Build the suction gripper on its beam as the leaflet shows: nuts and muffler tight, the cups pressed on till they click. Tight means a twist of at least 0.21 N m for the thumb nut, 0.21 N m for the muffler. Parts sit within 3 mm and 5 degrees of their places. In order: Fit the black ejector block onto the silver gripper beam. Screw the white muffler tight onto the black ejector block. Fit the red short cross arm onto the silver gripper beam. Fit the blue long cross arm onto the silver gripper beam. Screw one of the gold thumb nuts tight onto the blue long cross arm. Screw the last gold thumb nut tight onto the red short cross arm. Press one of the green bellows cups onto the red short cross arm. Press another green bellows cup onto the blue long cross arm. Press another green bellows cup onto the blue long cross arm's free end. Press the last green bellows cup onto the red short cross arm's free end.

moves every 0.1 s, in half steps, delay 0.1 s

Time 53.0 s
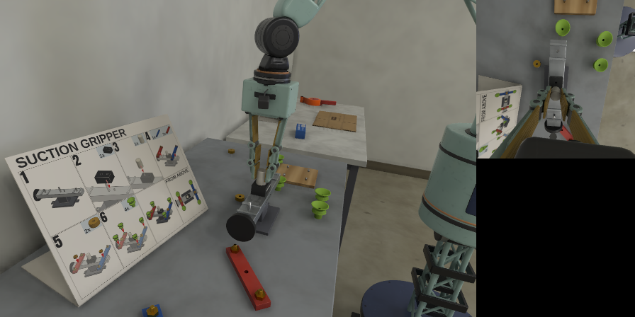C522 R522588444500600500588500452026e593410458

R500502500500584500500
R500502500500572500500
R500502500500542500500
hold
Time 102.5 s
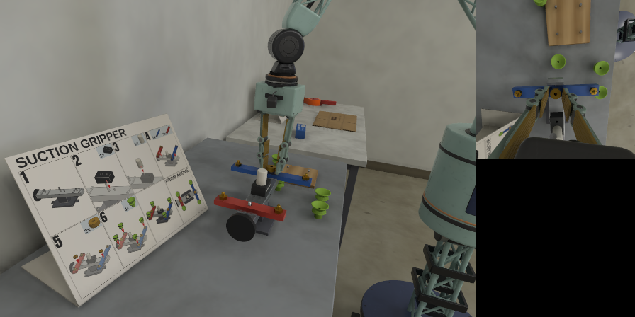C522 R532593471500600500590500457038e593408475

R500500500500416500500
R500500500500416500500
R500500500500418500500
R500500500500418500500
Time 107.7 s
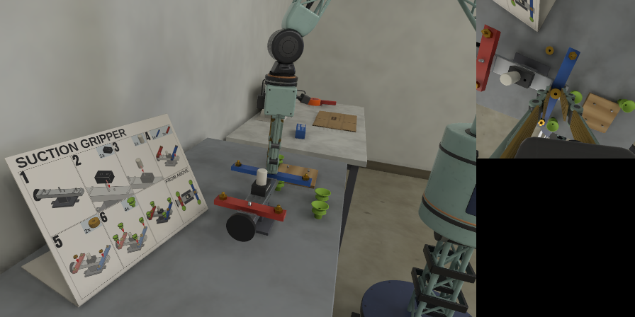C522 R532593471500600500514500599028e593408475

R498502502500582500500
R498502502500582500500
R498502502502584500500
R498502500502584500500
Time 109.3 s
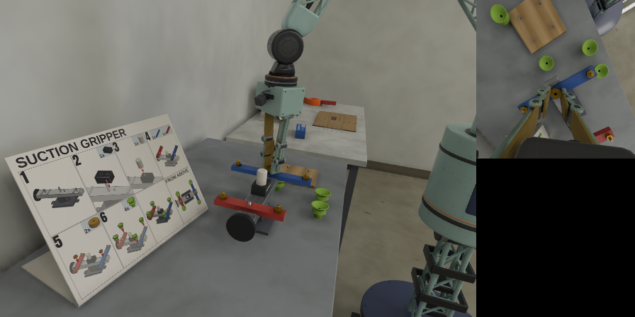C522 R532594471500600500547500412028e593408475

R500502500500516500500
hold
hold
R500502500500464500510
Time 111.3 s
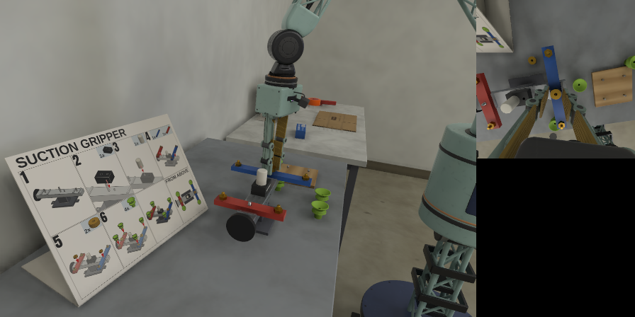C522 R532594471500600500554500584038e593408475

R500500500500416500500
R500500500500418500500
R500500500500418500500
R500500500500416500500
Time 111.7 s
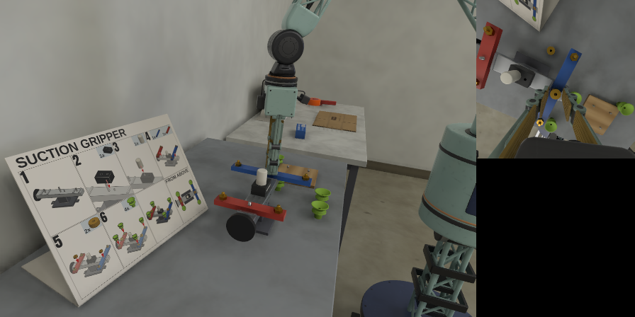C522 R532594471500600500495500600038e593408475

R500500500500418500500
R500500500500418500500
R500500500500416500500
R500500500500416500500
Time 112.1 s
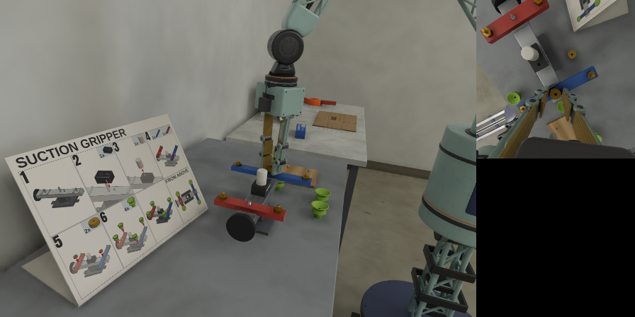C522 R532594471500600500437500578038e593408475

R500500500500418500500
R500500500500418500500
R500500500500418500500
R500500500500418500500
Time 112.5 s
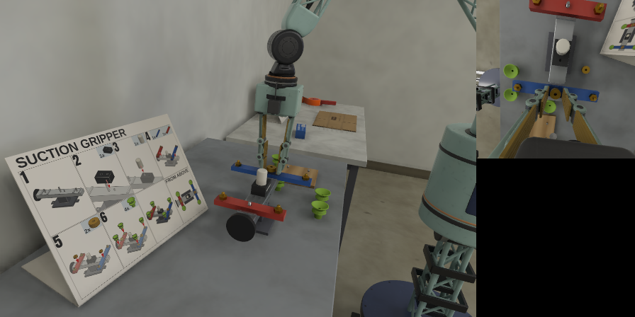C522 R532594471500600500403500526038e593408475

R500500500500416500500
R500500500500416500500
R500500500500418500500
R500500500500418500500
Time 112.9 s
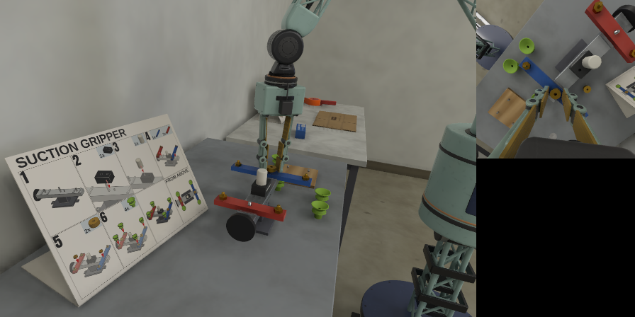C522 R532594471500600500407500464038e593408475

R500500500500416500500
R500500500500416500500
R500500500500418500500
R500500500500418500480
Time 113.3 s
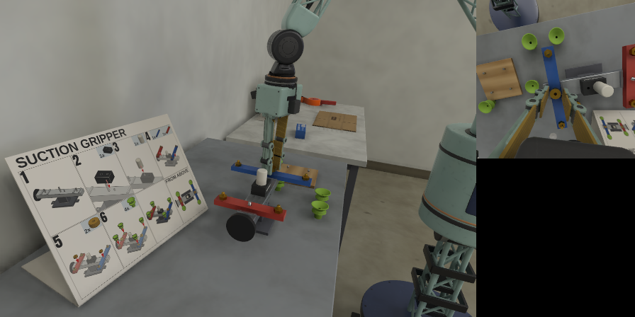C522 R532594471500600500446500416038e593408475

R500500500500460500500
R500500500500528500500
R500500502500572500500
R500500500498584500500
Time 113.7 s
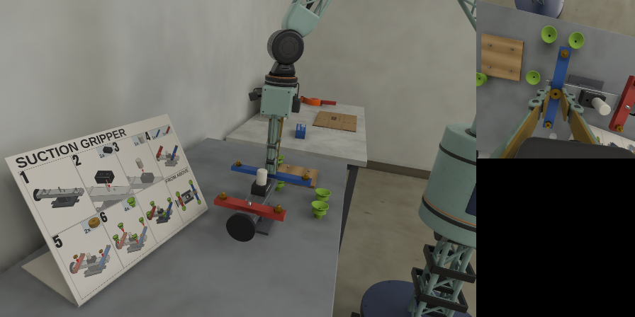C522 R532594471500600501468501405028e593408475

R500500500500586500500
R500500500500584500500
R500500500500584500500
R500500500500584500500
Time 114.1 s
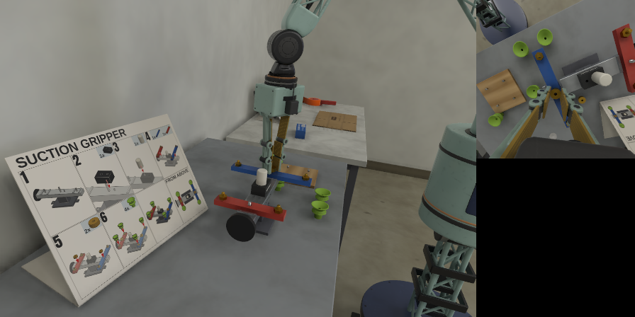C522 R532594471500600500418500443027e593408475

R500500500500584500500
R500500500500582500500
R500500500500582500500
R498500500500584500500
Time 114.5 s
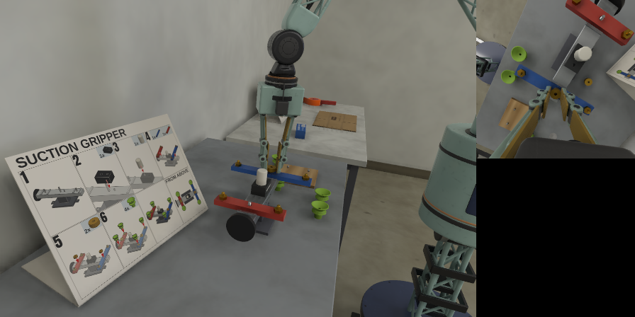C522 R532594471500600500400500502027e593408475

R498500500500582500500
R498500500500582500500
R498500500500584500500
R498500500500584500500
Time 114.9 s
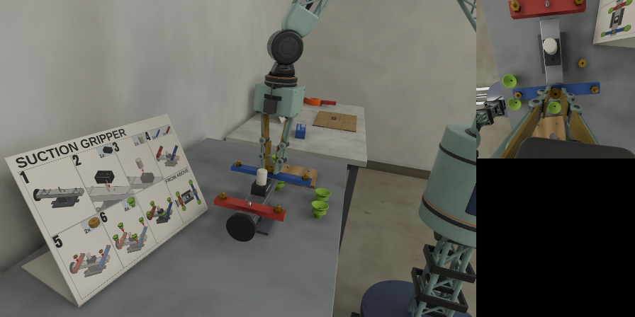C522 R532594471500600500420500560027e592408475

R498500500500584502500
R500500500500582502500
R500500500500582500500
R500500500500584500500
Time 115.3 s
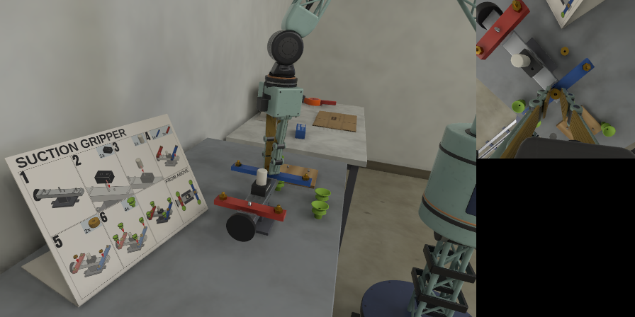C522 R532594471500600500471500596026e592408475

R500500500500584500500
R500500500500582500500
R500500500500582500500
R500500500500584500500
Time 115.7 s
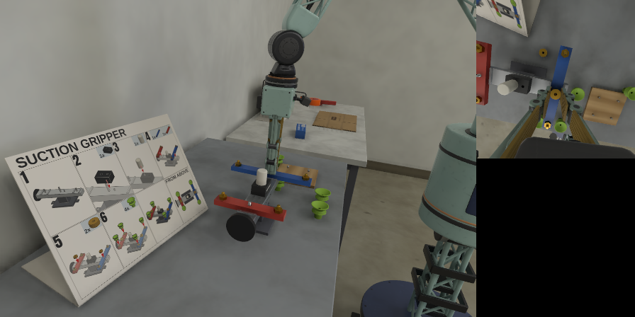C522 R532594471500600500532500595026e593408475

R500500500500584500500
R500500500500582500500
R500500500500582500500
R500500500500584500500
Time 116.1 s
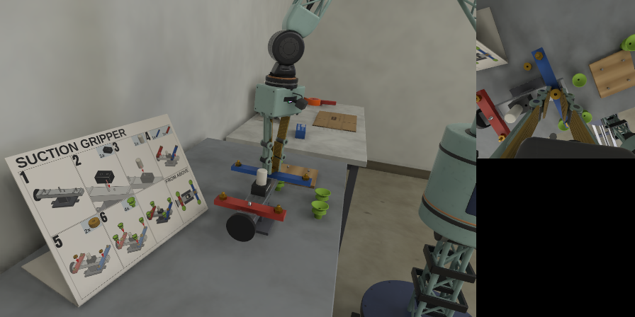C522 R532594471500600500582500558026e593408475

R498500500500584500500
R498500500500582500500
R498500500500582500500
R500500500500584500500
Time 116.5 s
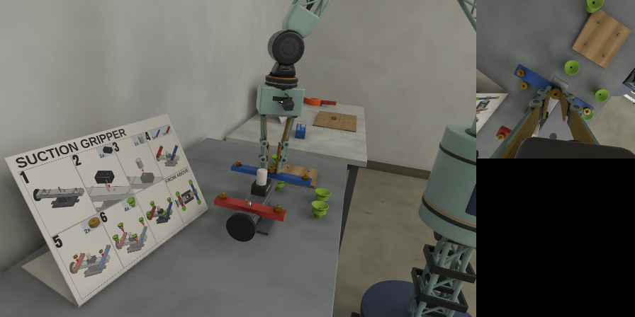C522 R532594471500600500600500499026e592408475

R500500500500584500500
R498500500498582500500
R498500500500582500500
R498500500500584500500
